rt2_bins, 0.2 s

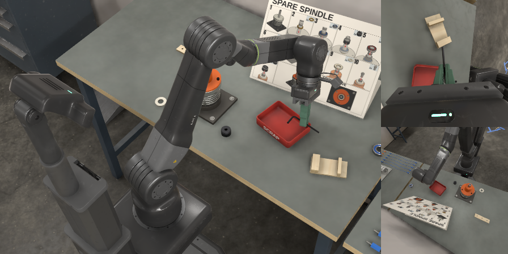R 498 -236 119, -40 -24 -88, -89 -10 43, 4. Base. Camera -405 -671 1349, 43 45 -78, 64 -77 -9

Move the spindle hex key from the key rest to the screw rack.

0 135 171 142 149 123 79 255 128 128 128
